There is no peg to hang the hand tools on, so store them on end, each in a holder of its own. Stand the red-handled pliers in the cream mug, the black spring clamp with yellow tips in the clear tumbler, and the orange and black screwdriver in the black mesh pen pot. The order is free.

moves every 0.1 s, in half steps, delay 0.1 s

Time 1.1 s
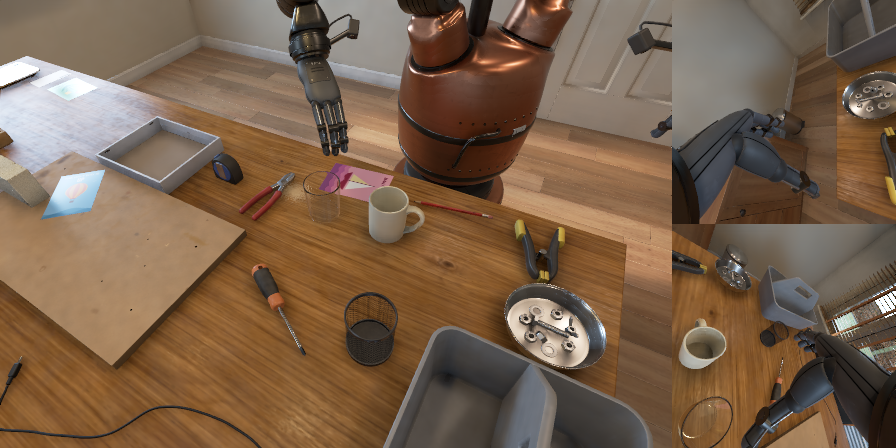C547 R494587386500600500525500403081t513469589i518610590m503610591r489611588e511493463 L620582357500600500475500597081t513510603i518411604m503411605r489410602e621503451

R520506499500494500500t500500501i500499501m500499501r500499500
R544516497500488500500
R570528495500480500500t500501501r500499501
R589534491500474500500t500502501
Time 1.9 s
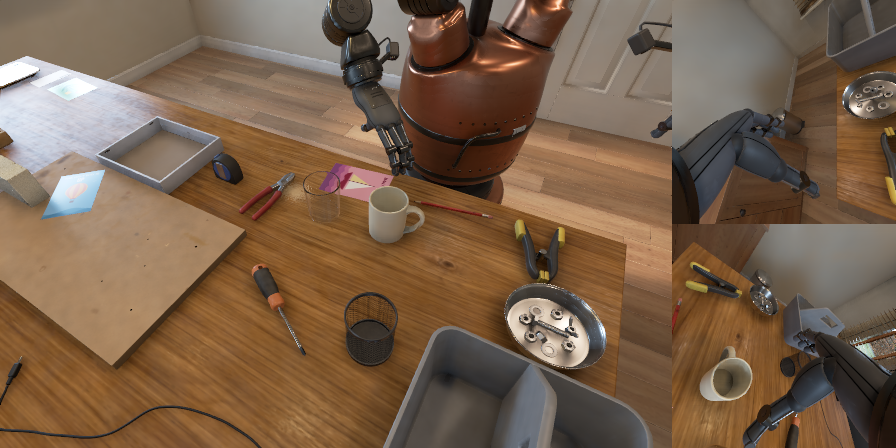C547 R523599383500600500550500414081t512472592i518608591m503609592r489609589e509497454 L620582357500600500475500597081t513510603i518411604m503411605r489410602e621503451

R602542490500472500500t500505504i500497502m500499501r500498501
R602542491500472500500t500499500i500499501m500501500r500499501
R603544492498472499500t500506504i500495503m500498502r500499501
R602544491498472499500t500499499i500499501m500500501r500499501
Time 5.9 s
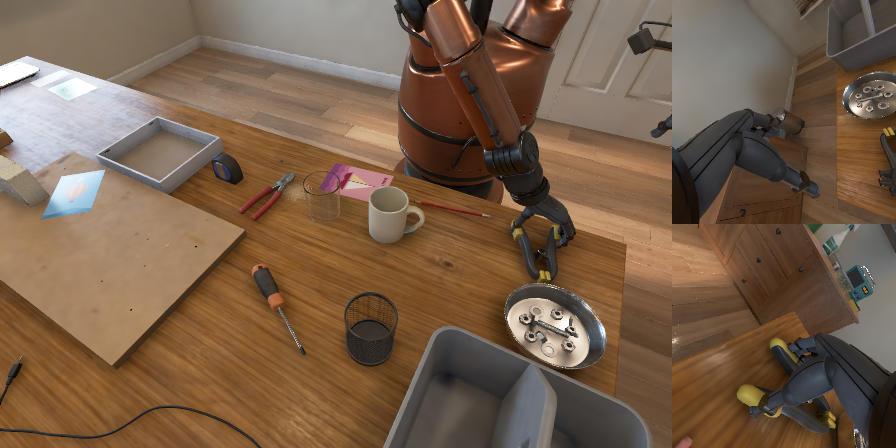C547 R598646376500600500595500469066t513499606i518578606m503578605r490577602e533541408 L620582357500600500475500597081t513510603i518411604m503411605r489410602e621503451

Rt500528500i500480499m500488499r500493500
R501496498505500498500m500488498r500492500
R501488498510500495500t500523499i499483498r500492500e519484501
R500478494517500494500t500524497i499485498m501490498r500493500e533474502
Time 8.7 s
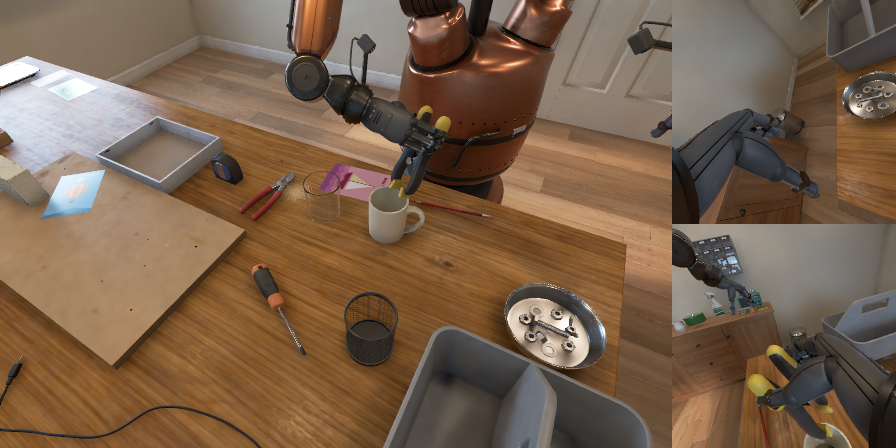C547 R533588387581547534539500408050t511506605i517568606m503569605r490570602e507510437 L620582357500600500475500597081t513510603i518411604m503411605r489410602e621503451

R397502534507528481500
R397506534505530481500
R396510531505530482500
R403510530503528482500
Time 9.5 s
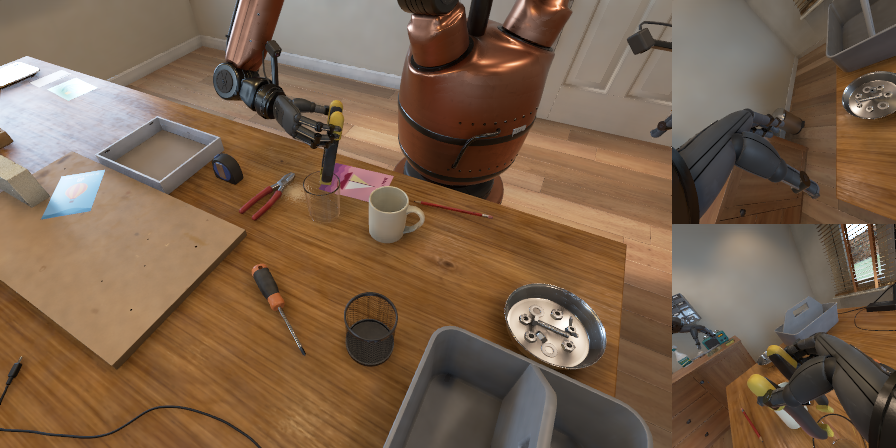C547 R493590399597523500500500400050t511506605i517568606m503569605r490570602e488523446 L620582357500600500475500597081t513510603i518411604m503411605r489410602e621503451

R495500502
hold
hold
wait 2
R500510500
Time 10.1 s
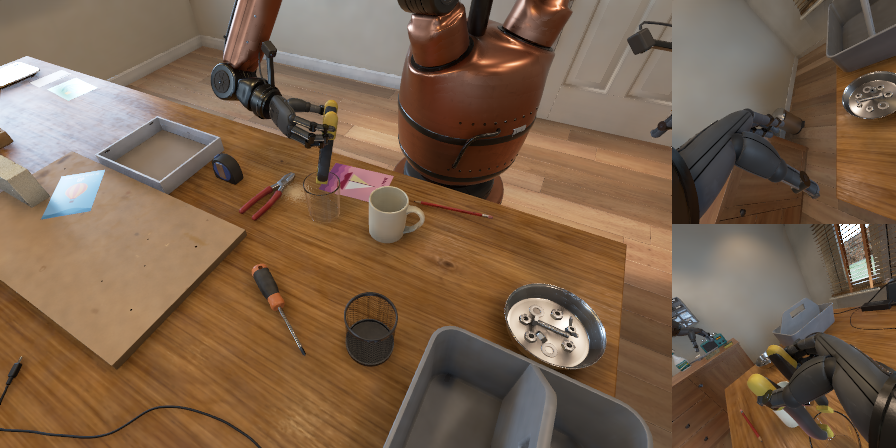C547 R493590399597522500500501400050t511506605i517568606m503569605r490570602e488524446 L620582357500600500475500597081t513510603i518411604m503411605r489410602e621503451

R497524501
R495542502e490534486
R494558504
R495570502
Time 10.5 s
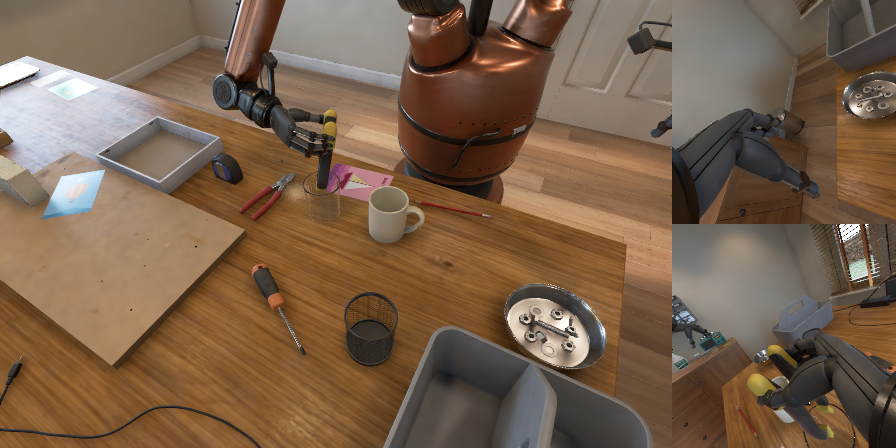C547 R492597400597523500500501400050t511506605i517568606m503569605r490570602e487528445 L620582357500600500475500597081t513510603i518411604m503411605r489410602e621503451

R493572502
R495564502
R495550502
R496532500
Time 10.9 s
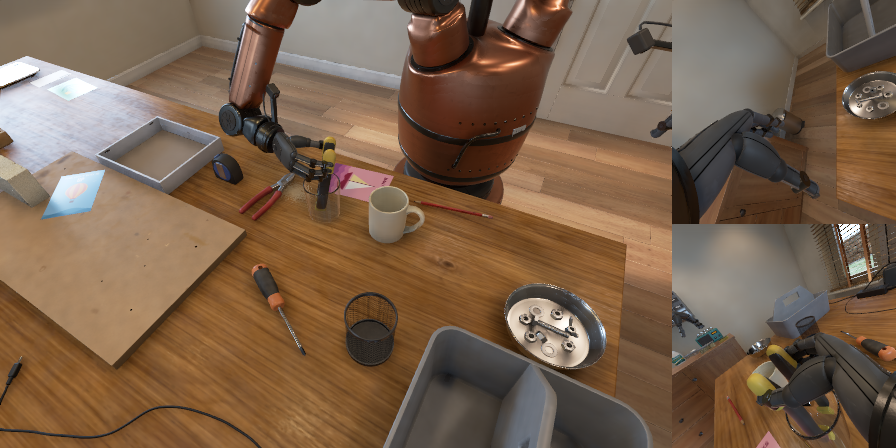C547 R490613400597522500500501400050t512506605i517568606m503569605r490569602e482543442 L620582357500600500475500597081t513510603i518411604m503411605r489410602e621503451

R498518499
hold
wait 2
R500500500500500500500
hold
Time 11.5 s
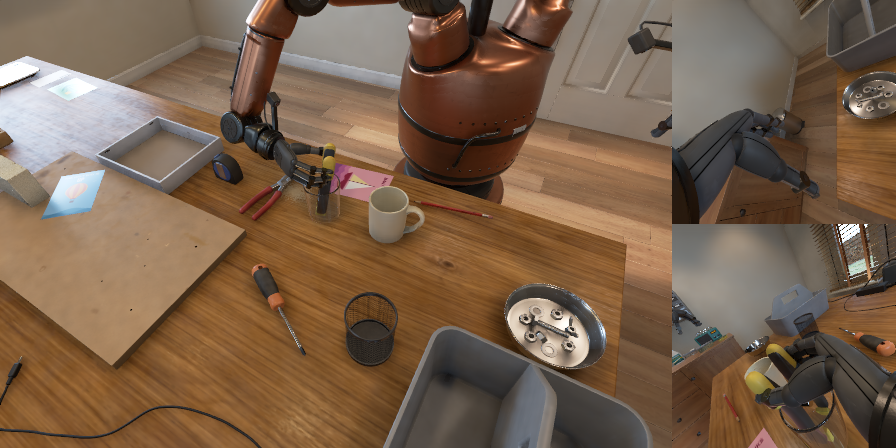C547 R490615400598522500500500400050t514506605i518568606m504569605r490569602e482545442 L620582357500600500475500597081t513510603i518411604m503411605r489410602e621503451

hold
hold
R500500500500500500500t496526496m500493499r500495500
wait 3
Rt497525497
Rt498512500i500494500m500497500r500497500
R498502499502500501500t500499500i500501500m500501500r500501500
Rt500498500i500502500m500502500r500503500
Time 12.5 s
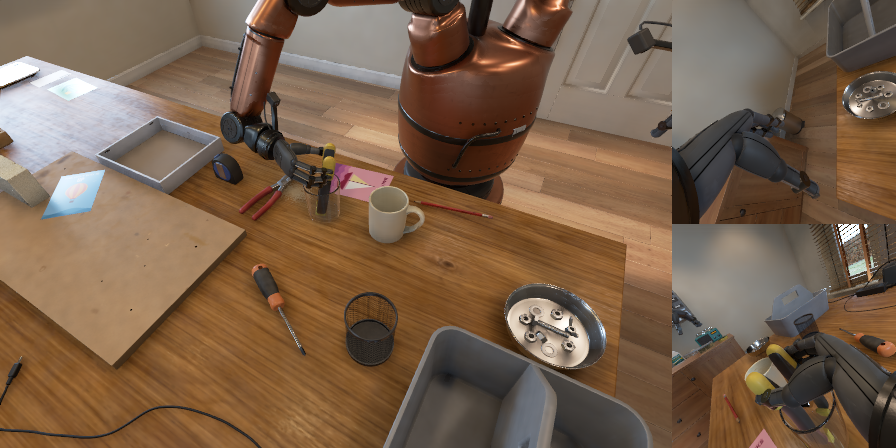C547 R490615400598522500500500400053t514504605i517569606m503569605r490569602e482545442 L620582357500600500475500597081t513510603i518411604m503411605r489410602e621503451

Rt500500501i500502500m500503500r500504500
Rt499498501i500510500m500512500r500513500
Rt499490496i500521495m500523496r501521497
Rt501485491i500524490m501527491r501524494
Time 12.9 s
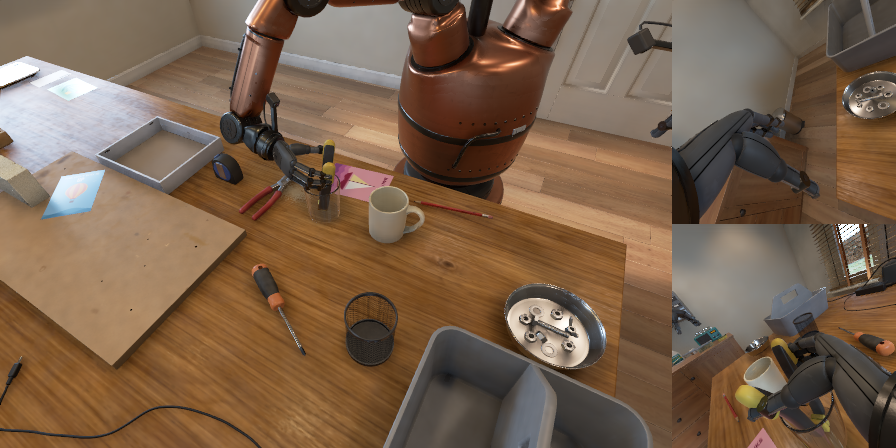C547 R490615399597522500500500400079t513490603i517583605m503581606r490580603e482545442 L620582357500600500475500597081t513510603i518411604m503411605r489410602e621503451

Rt501485490m501517493r500514495
R500500500t499496497i500505496m500505497r499507497
Rt499502502i500498501m500498501
Ri500496502
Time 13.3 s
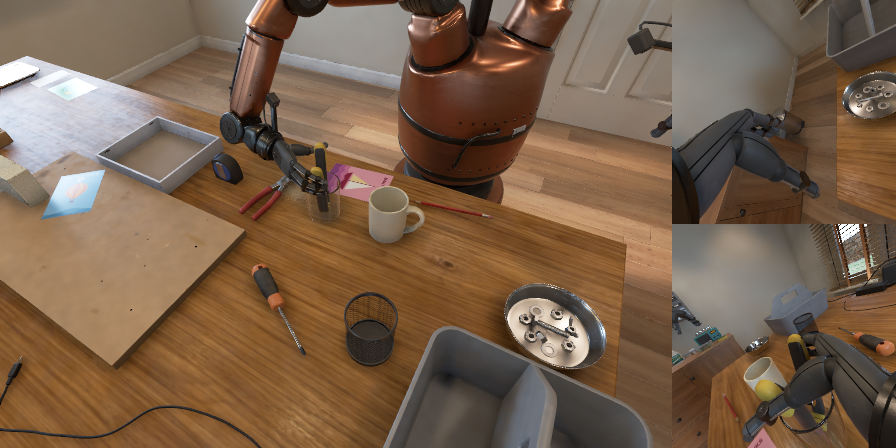C547 R490615399597522500500500400081t513479598i517601597m503600599r489599597e482545442 L620582357500600500475500597081t513510603i518411604m503411605r489410602e621503451

Rt500504501i500492504m500495502
Rt500515505i500487505m500492502
Rt499500500i500501500m499500500
R493494502t500497499m500503499
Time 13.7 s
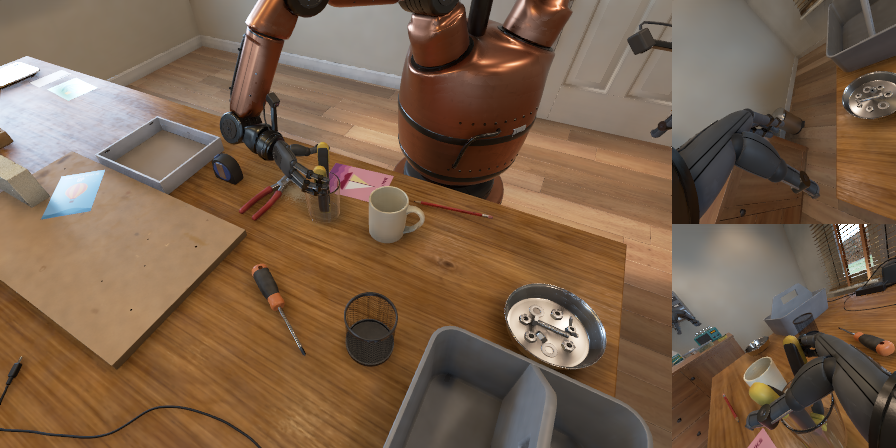C547 R490615399597522500500500400081t513487601i517591602m504594601r489599597e482545442 L620582357500600500475500597081t513510603i518411604m503411605r489410602e621503451

R484486503t500493497
R472470500
R458454497
R450438496
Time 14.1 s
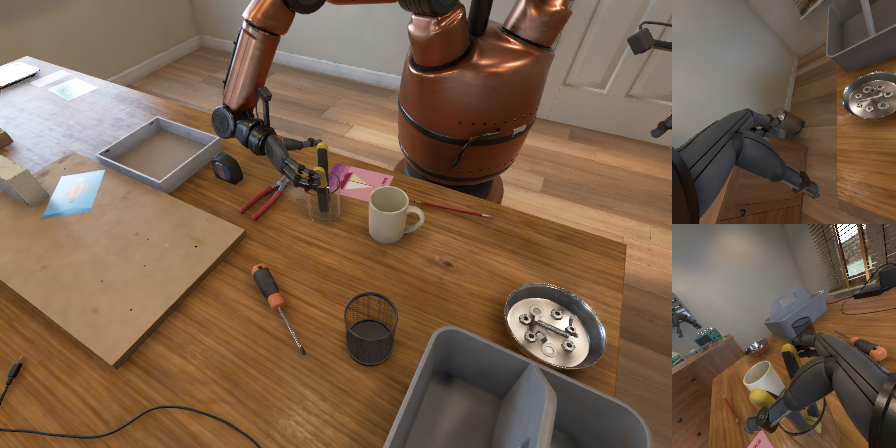C547 R484609399597522500500500400081t513481598i517598599m503599600r489599597e481543444 L620582357500600500475500597081t513510603i518411604m503411605r489410602e621503451

R450422496
R460426498
R473444498
R485468499
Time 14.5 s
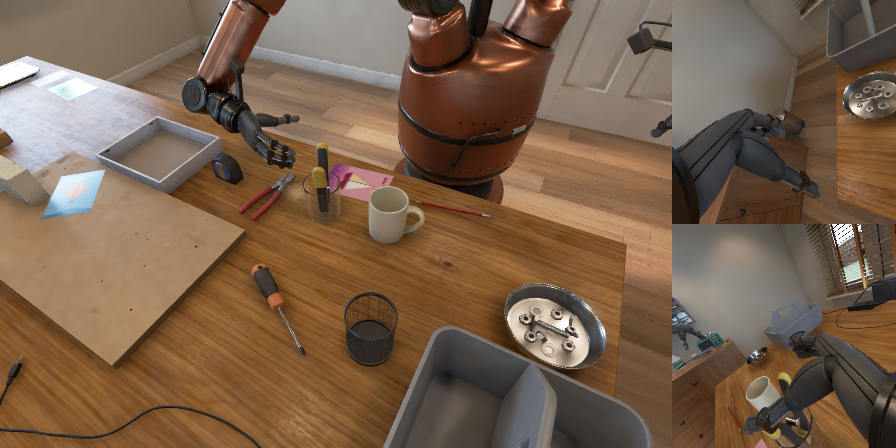C547 R476596399597523500500501400081t513481598i517598599m503599600r489599597e481539446 L620582357500600500475500597081t513510603i518411604m503411605r489410602e621503451

R494486500
hold
hold
R499504497499504504500i500499500
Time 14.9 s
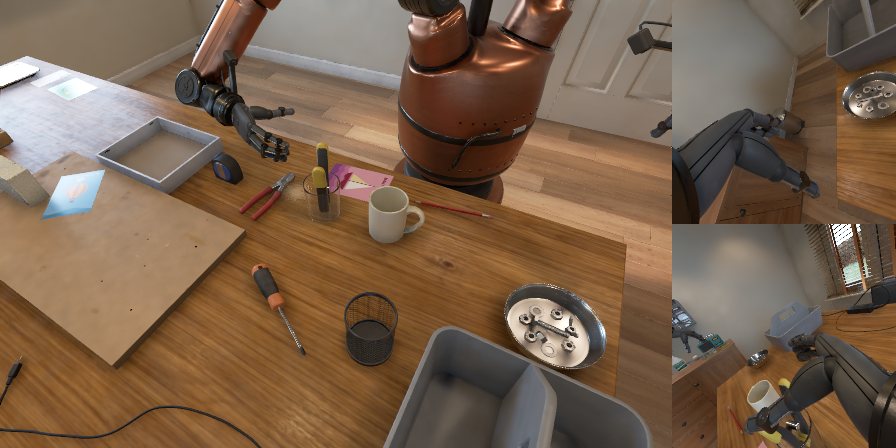C547 R474593399597522500500500400081t513481598i517598599m503599600r489599597e481537447 L620582357500600500475500597081t513510603i518411604m503411605r489410602e621503451

R497508492499508508500t500502501i500498501r500498501
R494512483501514515500t500505502i500495502m500498500
R493518474503518520500t500502501i500497502m500496502r500496502
R493524467503522525500t500503502i500498501m500499501
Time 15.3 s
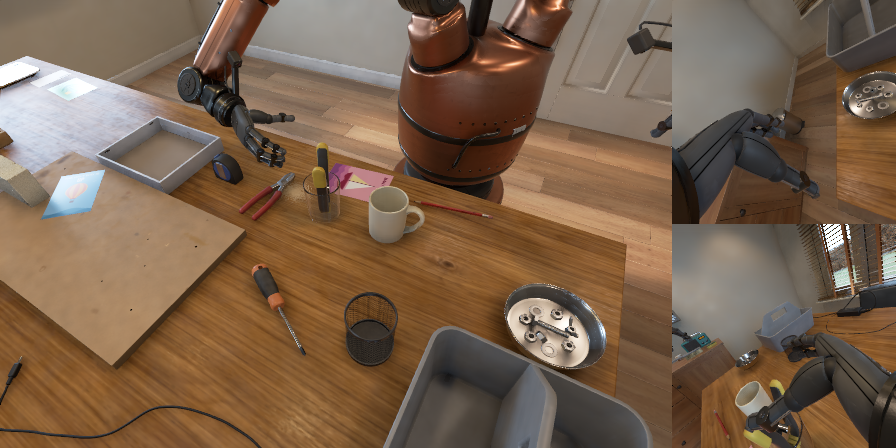C547 R473596395594532491490501400081t513484600i517595601m503597600r489597598e483534447 L620582357500600500475500597081t513510603i518411604m503411605r489410602e621503451

R492526465503524527500t500511504i500494502m500497501r500496502
R487526465505524527500t500502502i500497502m500497503
R487528465507524526500t500501501i500497502m500496503r500496502
R489528462507524526500t500499500m500496502
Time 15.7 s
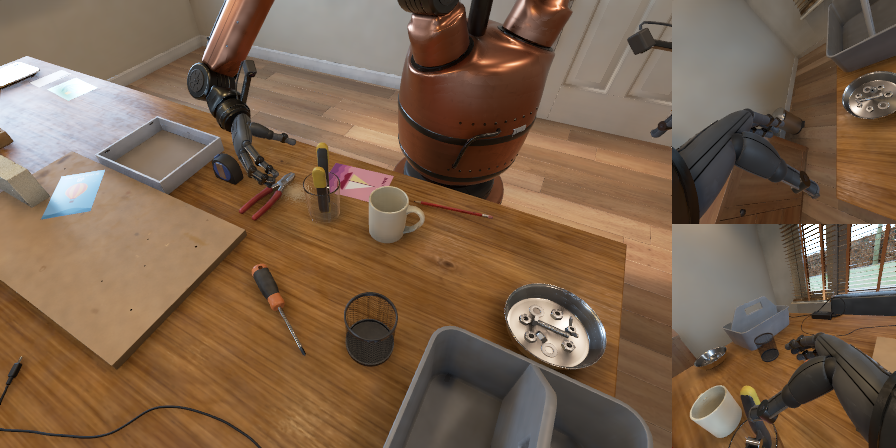C547 R470603386583550476472501404081t513488602i517591603m503594603r489593600e486529445 L620582357500600500475500597081t513510603i518411604m503411605r489410602e621503451

R492528459509524527500t500505501i500497501m500498500r500496502
R491526460509524527500t500516504i500492503m500496501
R491524460512524526500t500503501i500497501m500496501r500497501
R491526462512524524500r500498500
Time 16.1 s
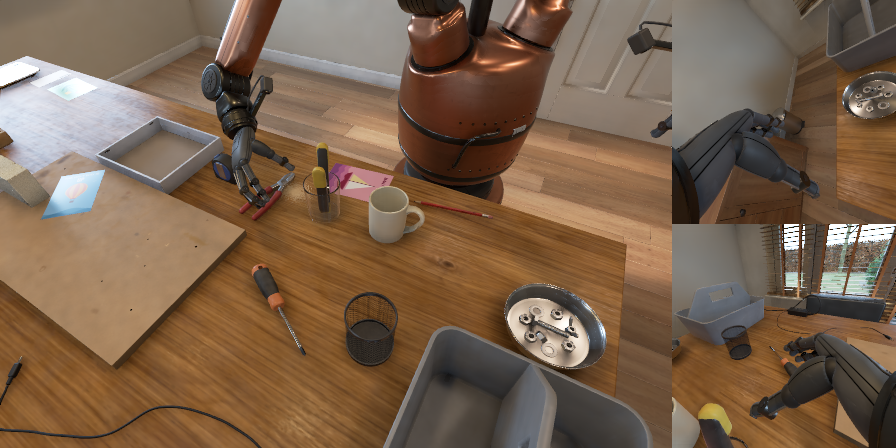C547 R468609378569565468457500409080t513496605i517587605m504590604r489589602e489526443 L620582357500600500475500597081t513510603i518411604m503411605r489410602e621503451

R491526462512524524500t500496499i500498500m500496500r500496500
R491526462514524525500t500499500m500497501
R491526460516524525500t500503500i501499499m500496500r500496500
R491526460517524523500t500508502i501502500m500498501r500498500e529500468
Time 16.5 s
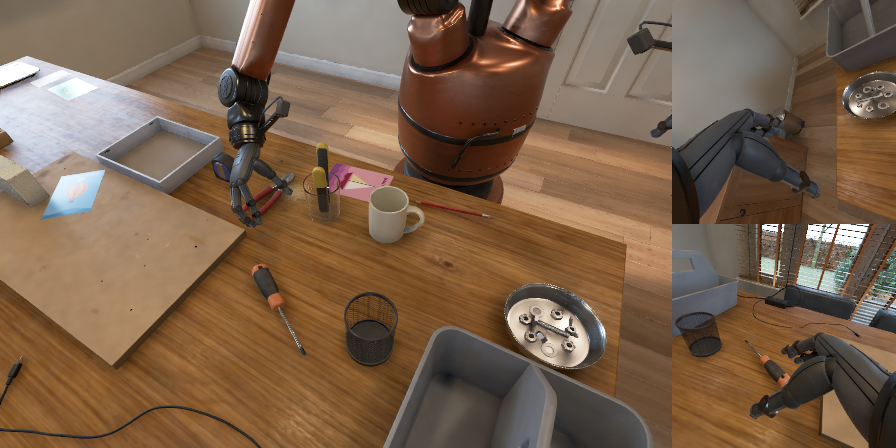C547 R465616369547581465440500420077t513494604i517581607m504585605r489585602e495523438 L620582357500600500475500597081t513510603i518411604m503411605r489410602e621503451

R492528459517524522500t500504500i501503499m500496500r500497500
R492528459518524520500i500502498
R490528460518524520500t500501499i500500499m500495500r500496500
R490530460520524520500i500497499m500497500
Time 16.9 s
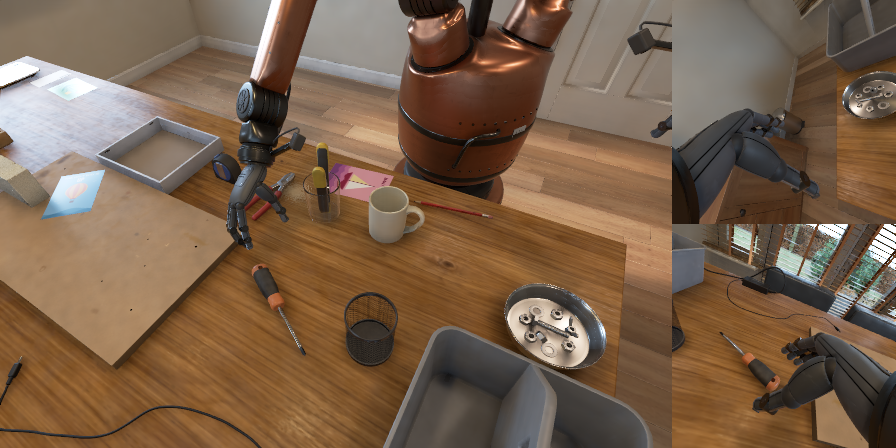C547 R462623360528591470427500432070t513498604i518582605m504581605r489581602e501525430 L620582357500600500475500597081t513510603i518411604m503411605r489410602e621503451

R491530460521524519500t500506501i500498501r500496500
R491528460520522516500t501516501i500492501m500495500
R489522462518520513500t500504500i500498500m500499500
R490516470515516510500t500509500i500494500m500497500
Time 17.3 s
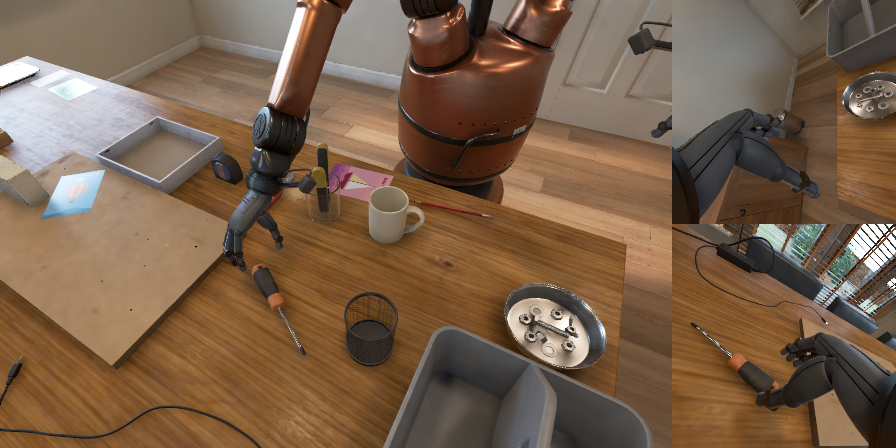C547 R460629353514597480417500443057t513508605i518577606m504577605r490578602e506530423 L620582357500600500475500597081t513510603i518411604m503411605r489410602e621503451

R494508483510510508500t500496499i500503499m500499500
R499504491t500494500i500501500m499500500
Rm500501500
hold
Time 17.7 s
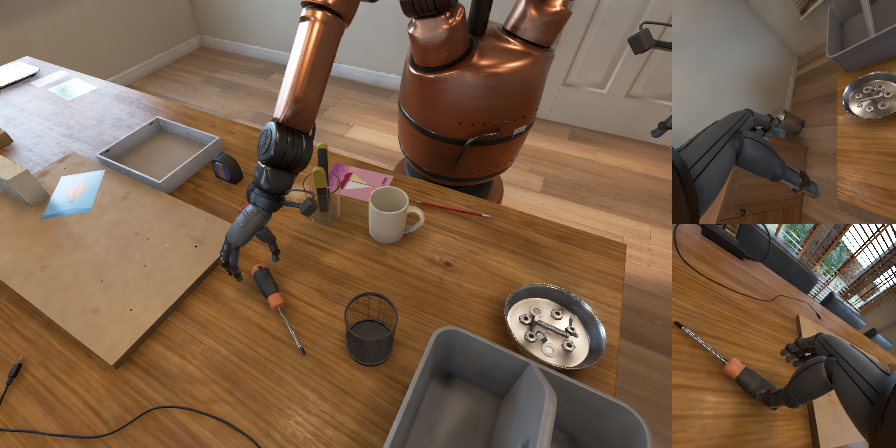C547 R459631349509599485414500449061t513504605i518577606m503576605r490578602e506536421 L620582357500600500475500597081t513510603i518411604m503411605r489410602e621503451

R499498502
R500502500
R503516497
R505534493
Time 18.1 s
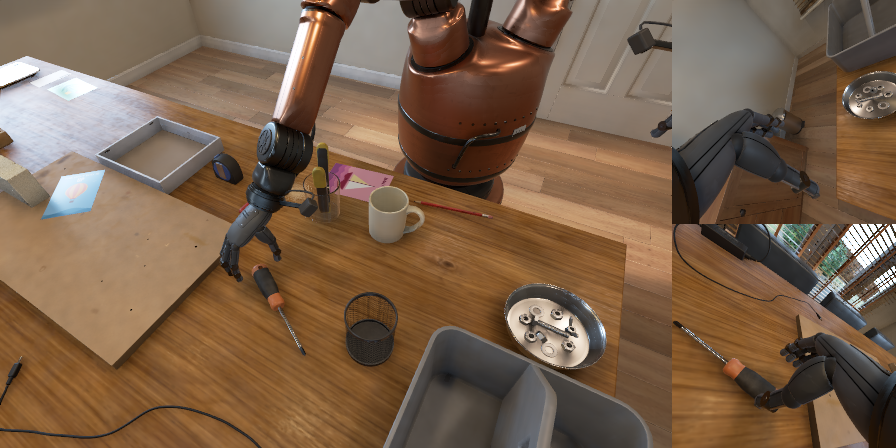C547 R459631349509599485414500449062t513502605i518577606m504577605r490578602e506536421 L620582357500600500475500597081t513510603i518411604m503411605r489410602e621503451

R506554489
R508566490t500503500i500498500m500495500r500495500
R507552494
R503528497i500498500m500495500r500495500
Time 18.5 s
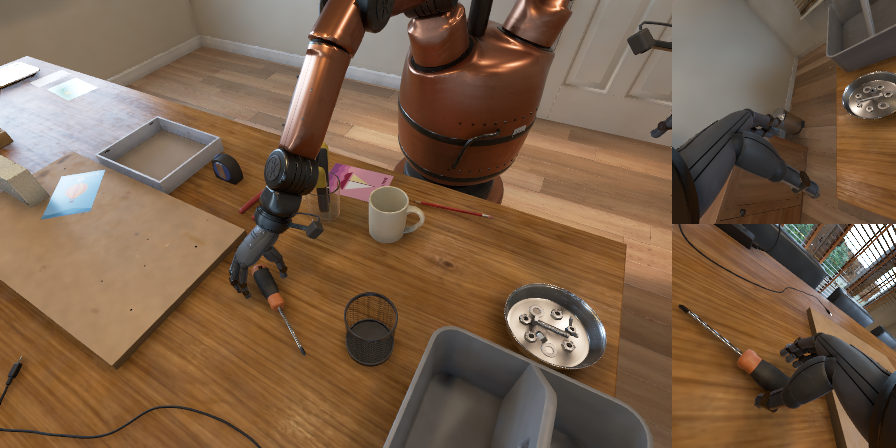C547 R460644347509599485414500449058t513504605i518576606m504573605r490574602e508547416 L620582357500600500475500597081t513510603i518411604m503411605r489410602e621503451

R502512501t500502500i500498500r500497500
Rt500502500
Rt500502500i500498500
Rt500502500i500498500
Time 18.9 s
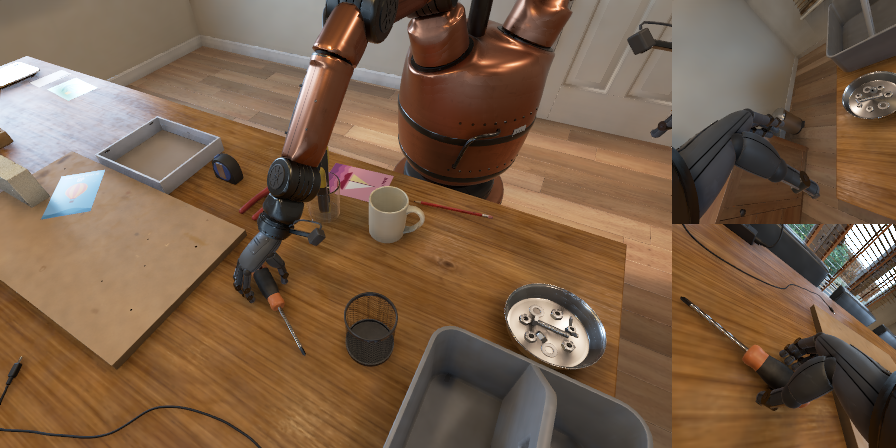C547 R461646347509599485414500449053t513506605i518573606m504571605r490571602e509549415 L620582357500600500475500597081t513510603i518411604m503411605r489410602e621503451

Ri500498500
Ri500498500
Rt500503500i500500499m500498500
Ri500498500m500495500r500495500
R500498500t500510500i500489500m500488500r500488500
Rt500510500i500488500m500488500r500488500
Rt500510500i500488500m500488500r500488500
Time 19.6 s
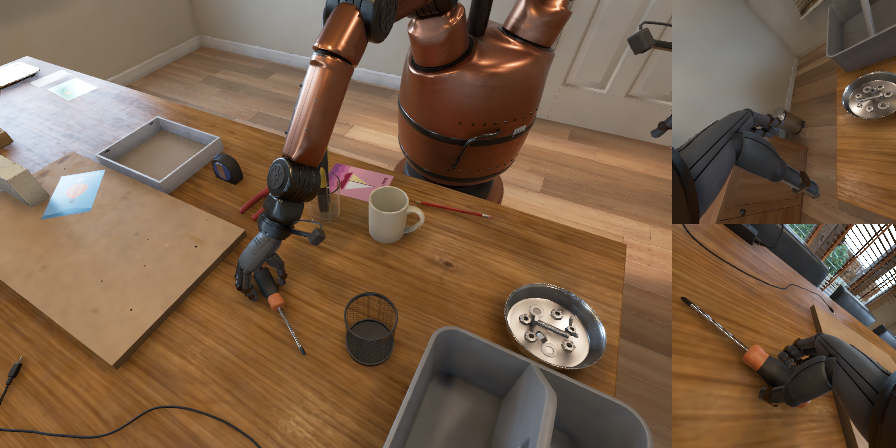C547 R461646347509599485414500449039t513513605i518566606m504563606r490564602e509549415 L620582357500600500475500597081t513510603i518411604m503411605r489410602e621503451

Rt500511500i500487500m500488500r500488500
Rt500505498i500496499m500499499r500495500
Rt501518495i500494498m500497498r500497499
Rt501531489i499489495m500496496r500501499
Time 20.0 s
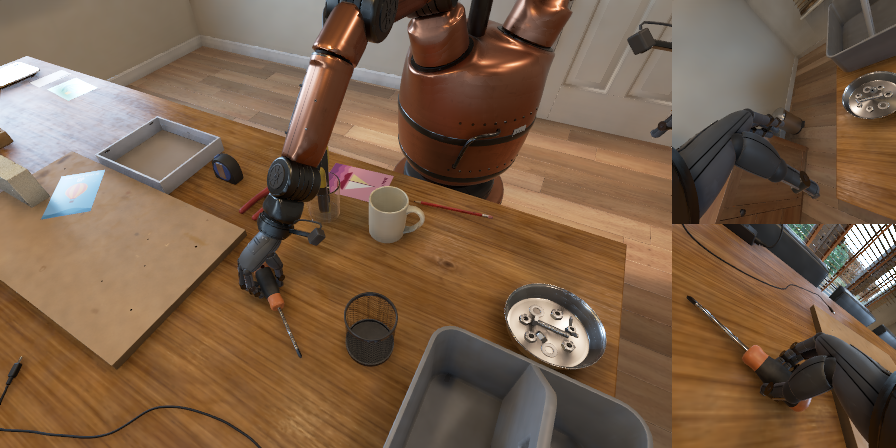C547 R461646347509599485414500449028t514517605i518557605m504557606r489555603e509549415 L620582357500600500475500597081t513510603i518411604m503411605r489410602e621503451

Rt502532488i499486495m500493497r500497499
Rt501531488i499482494m500489496r501494498
Rt501529489
Rm501488496
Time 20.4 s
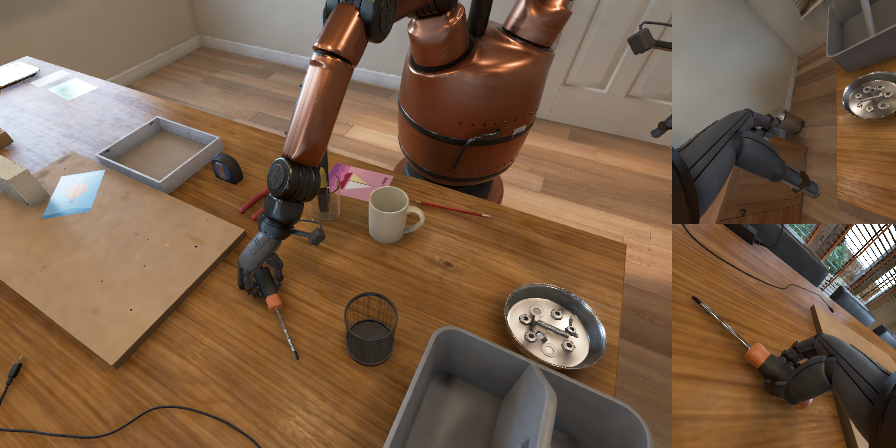C547 R461646347509599485414500449025t514520604i517558605m503558605r489556603e509549415 L620582357500600500475500597081t513510603i518411604m503411605r489410602e621503451

Rt501530489
R498496499
R497486501
R497470501502498501500
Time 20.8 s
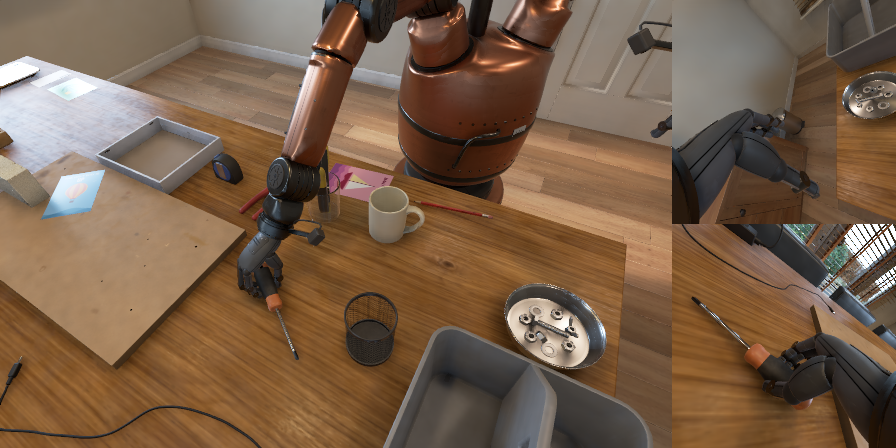C547 R460645347509598485414500449025t514519604i517557605m503557605r489556602e508549415 L620582357500600500475500597081t513510603i518411604m503411605r489410602e621503451

R499448502507494505500e487460517
R499428502512490507500e485450522
R507418498518484509500
R511416498523480513500t500530488r500496499
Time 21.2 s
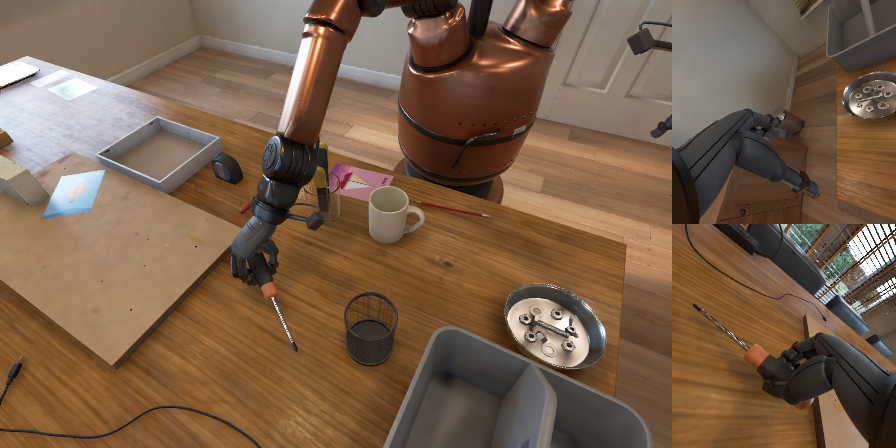C547 R460633347506600492417500444025t514519604i517557605m503557605r490555602e506541419 L620582357500600500475500597081t513510603i518411604m503411605r489410602e621503451

R511414493523478517500
R512414492523478517500
R512414492521478517500
R508414495521476519500
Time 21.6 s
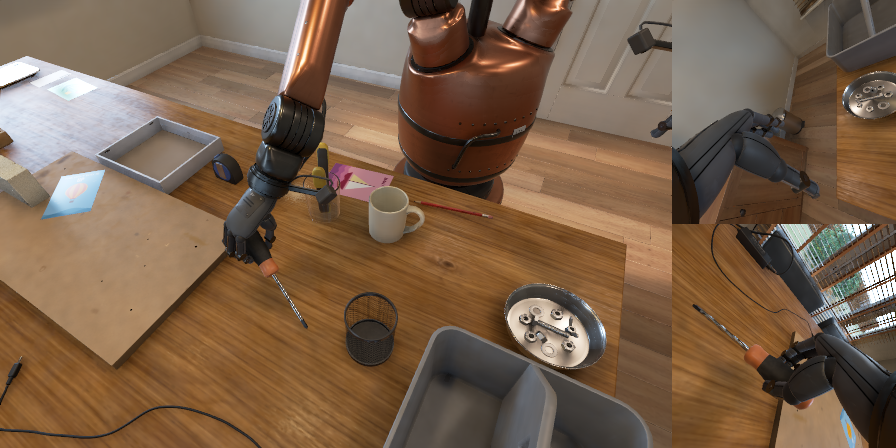C547 R462615347493599510427502431025t514519604i517557605m503557605r489555602e506531423 L620582357500600500475500597081t513510603i518411604m503411605r489410602e621503451

R509414493520476520500t499530488
R510416491518478520500
R512418492518478520500
R516422491517478522500e527470502
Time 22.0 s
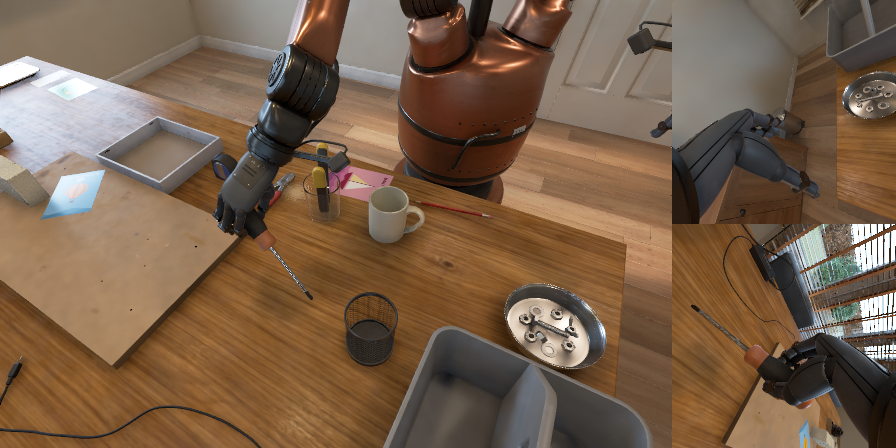C547 R464594345474594522442503419025t513519604i517557605m503557605r489555602e510522425 L620582357500600500475500597081t513510603i518411604m503411605r489410602e621503451

R527436485517478523500
R538450474517478523500
R551474462515478523500
R563492453512476524500
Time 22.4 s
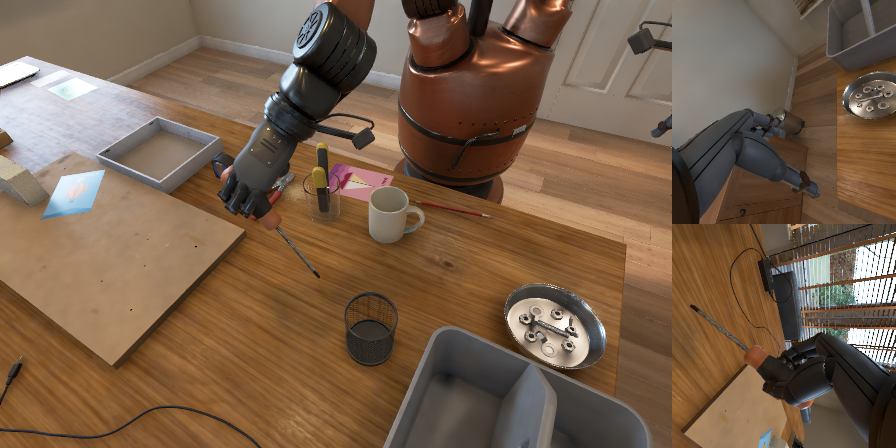C547 R471583340454584527456505410025t513519604i517557605m503557605r489555602e517520422 L620582357500600500475500597081t513510603i518411604m503411605r489410602e621503451

R570500452512476526500
R573502455512478526500
R570506456510478525500
R563512458509480523500
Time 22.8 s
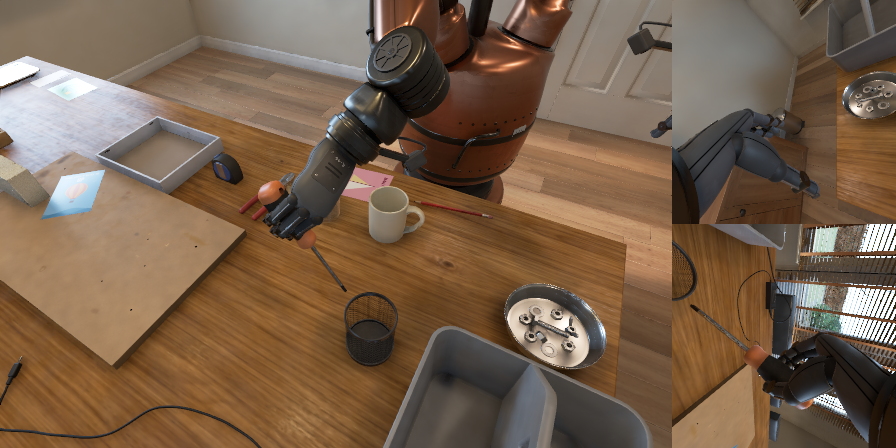C547 R484583330436573525469506405025t513519604i517557605m503557605r489555602e524523417 L620582357500600500475500597081t513510603i518411604m503411605r489410602e621503451

R544512468504484517500
R527510480502490511500t499530488i500483494
R512504492
hold
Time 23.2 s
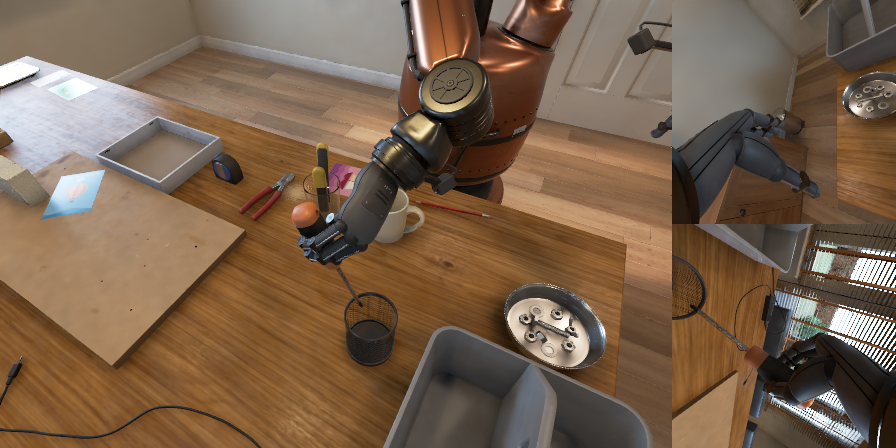C547 R492586324426564521478506403025t513519604i517557605m503557605r489555602e532528412 L620582357500600500475500597081t513510603i518411604m503411605r489410602e621503451

hold
hold
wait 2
R497498501
hold
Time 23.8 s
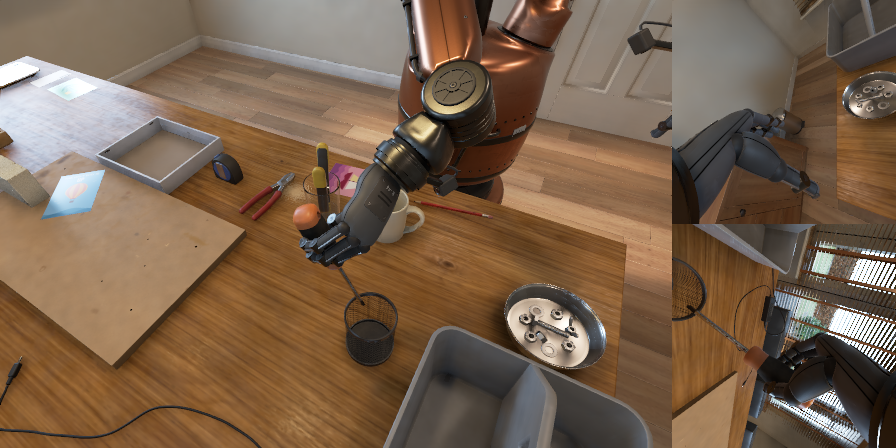C547 R492586324426564521478506403025t512519604i517557605m503557605r489556602e532529412 L620582357500600500475500597081t513510603i518411604m503411605r489410602e621503451

hold
hold
R504508501
R506520500
R511538498
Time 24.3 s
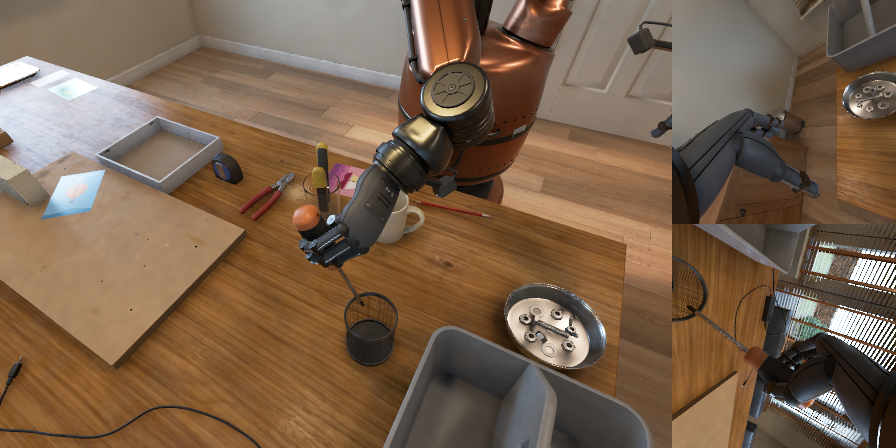C547 R492588324426564521478506403025t512519604i517557605m503557605r489556602e532530412 L620582357500600500475500597081t513510603i518411604m503411605r489410602e621503451

R515556495
R517566494
R519570494
R517566494
